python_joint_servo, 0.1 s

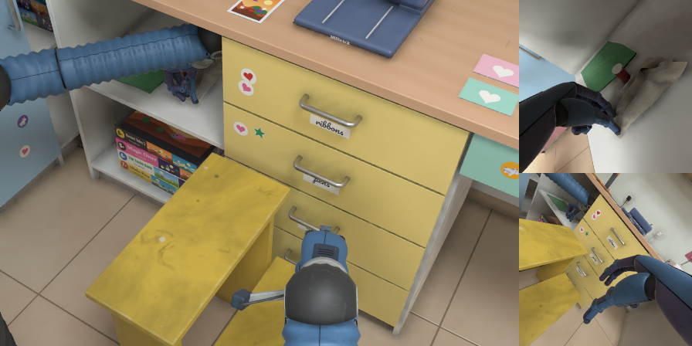R joints 74 32 -67 114 59 -55 10, 677 87 638, 9 19 -98, 42 88 21, 65, tips 15 1 143, 24 81 142, 6 81 142, -9 31 71. L joints 30 52 -6 80 24 -114 125, 603 796 421, 4 -3 -100, 71 -70 5, 14, tips 15 -27 144, 23 -55 142, 6 -56 142, -9 -31 70. Torso joints 133. Camera 457 -385 1448, 18 65 -74, 97 -24 3
right.servo_j([1.299, 0.557, -1.173, 1.984, 1.027, -0.962, 0.181])
right.gripper.move(0.065)
right.move_thumb(0.015, 0.001, 0.143)
right.move_index(0.024, 0.081, 0.142)
right.move_middle(0.006, 0.081, 0.142)
right.move_ring(-0.009, 0.031, 0.071)
left.servo_j([0.522, 0.905, -0.103, 1.399, 0.415, -1.988, 2.182])
left.gripper.move(0.014)
left.move_thumb(0.015, -0.027, 0.144)
left.move_index(0.023, -0.055, 0.142)
left.move_middle(0.006, -0.056, 0.142)
left.move_ring(-0.009, -0.031, 0.070)
torso.move(0.133)

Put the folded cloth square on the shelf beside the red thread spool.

left.servo_j([0.520, 0.904, -0.103, 1.393, 0.413, -1.992, 2.185])
left.gripper.move(0.034)
left.move_thumb(0.015, -0.013, 0.143)
left.move_index(0.024, -0.069, 0.142)
left.move_middle(0.006, -0.068, 0.142)
left.move_ring(-0.009, -0.031, 0.071)
